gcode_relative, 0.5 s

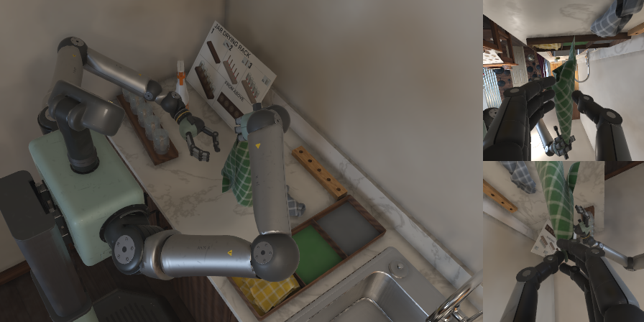R 491 -81 1366, 19 61 -77, -94 35 4, 0, tips 0 -7 145, 23 -1 145, 0 11 150, -23 -1 145. L 486 88 1111, 8 -97 -24, 99 5 15, 26, tips 0 22 145, 23 -21 147, 0 -21 147, -23 -21 147. Base. Camera -118 -777 2320, 42 49 -76, 81 -58 8

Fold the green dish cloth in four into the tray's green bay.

T1 G91 G1 X-0.1 Y0.8 Z-0.8 A0.8 B2.3 C-17.2 S0.0
T2 G91 G1 X-1.7 Y-8.5 Z1.7 A-1.3 B-10.1 C3.4 S25.8
